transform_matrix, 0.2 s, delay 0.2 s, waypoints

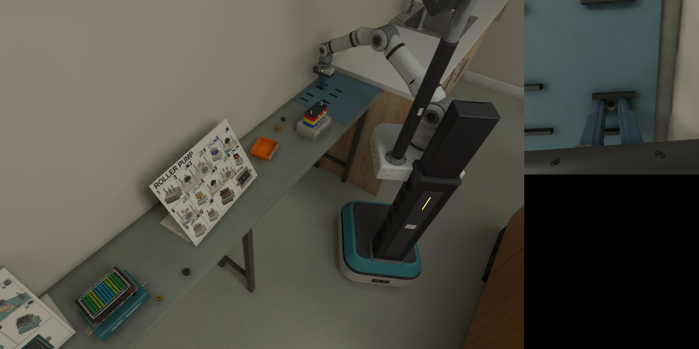R 564 462 894, 0 0 -100, 51 86 0, 15. Base. Camera -1085 603 1947, 65 8 -75, 13 -99 0
matrix: -0.861 0.509 0.001 0.564 0.509 0.861 -0.004 0.462 -0.003 -0.002 -1.000 0.894; gripper: 0.015
base: 0.000 0.000 0.000

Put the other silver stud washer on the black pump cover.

matrix: -0.861 0.509 0.003 0.546 0.509 0.861 -0.003 0.463 -0.005 -0.001 -1.000 0.924; gripper: 0.012
